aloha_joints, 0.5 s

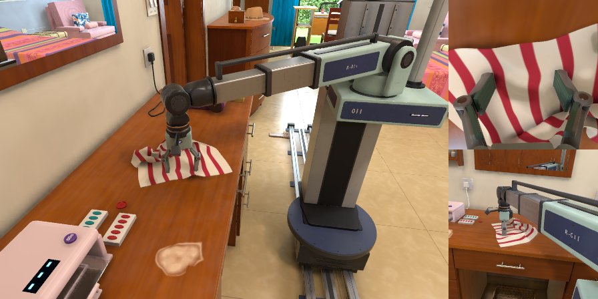R joints 58 85 141 138 0 -86 -73, 434 -625 8, 0 1 -100, 25 -97 -1, 77. Torso joints 587. Base. Camera 1110 -388 505, -85 -13 -52, -16 99 1
[1.021, 1.487, 0.141, 0.138, 0.001, -1.497, -1.275, 0.80, 0.587, 0.000, 0.000, 0.000]

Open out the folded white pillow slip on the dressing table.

[1.057, 1.487, 0.159, 0.156, -0.003, -1.486, -0.867, 0.79, 0.587, 0.000, 0.000, 0.000]
